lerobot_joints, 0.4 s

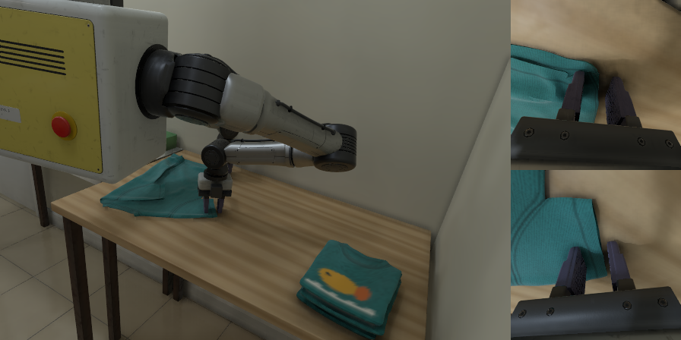R joints 63 47 -104 128 54 -76 59, 321 -177 14, 0 1 -100, 48 -88 0, 30. L joints 76 -15 -115 37 97 -65 53, 592 -111 15, 4 0 -100, -2 -100 0, 30. Torso joints 356. Base. Camera -511 -475 533, 90 20 -40, 27 -96 12
{"right_j1.pos": 63.1, "right_j2.pos": 47.2, "right_j3.pos": -104.2, "right_j4.pos": 128.1, "right_j5.pos": 53.7, "right_j6.pos": -76.0, "right_j7.pos": 59.3, "right_grip.pos": 32, "left_j1.pos": 75.6, "left_j2.pos": -15.1, "left_j3.pos": -114.9, "left_j4.pos": 36.5, "left_j5.pos": 96.8, "left_j6.pos": -65.2, "left_j7.pos": 52.7, "left_grip.pos": 32, "t1.pos": 356.2, "forward.pos": 0.0, "left.pos": 0.0, "turn_left.pos": 0.0}

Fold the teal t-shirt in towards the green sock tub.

{"right_j1.pos": 62.9, "right_j2.pos": 46.9, "right_j3.pos": -104.3, "right_j4.pos": 127.6, "right_j5.pos": 53.9, "right_j6.pos": -76.1, "right_j7.pos": 59.1, "right_grip.pos": 27, "left_j1.pos": 75.4, "left_j2.pos": -15.0, "left_j3.pos": -115.0, "left_j4.pos": 36.6, "left_j5.pos": 96.7, "left_j6.pos": -65.1, "left_j7.pos": 52.7, "left_grip.pos": 27, "t1.pos": 355.7, "forward.pos": 0.0, "left.pos": 0.0, "turn_left.pos": 0.0}
